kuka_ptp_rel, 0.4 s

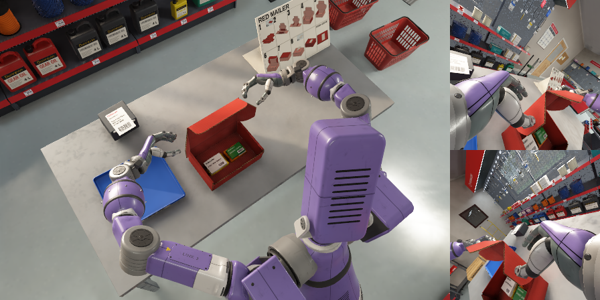R joints 107 47 -115 48 7 68 154, 585 -223 202, -33 89 -32, 94 33 -5, 47, tips 15 16 124, 21 77 126, 4 78 125, -12 78 122. L joints 118 44 -130 69 22 49 147, 579 128 201, -30 -90 -33, -95 30 5, 47, tips 15 -16 125, 21 -78 125, 4 -78 126, -12 -79 122. Torso joints 481. Base. Camera 89 331 1235, 32 -29 -90, -58 -81 6

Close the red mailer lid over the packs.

R: PTP_REL {A1 0.64, A2 0.59, A3 0.03, A4 3.24, A5 -0.28, A6 -2.57, A7 0.18}
R: GRIP(46.6)
L: PTP_REL {A1 0.03, A2 0.34, A3 0.71, A4 2.25, A5 0.53, A6 -2.29, A7 -0.77}
L: GRIP(46.6)
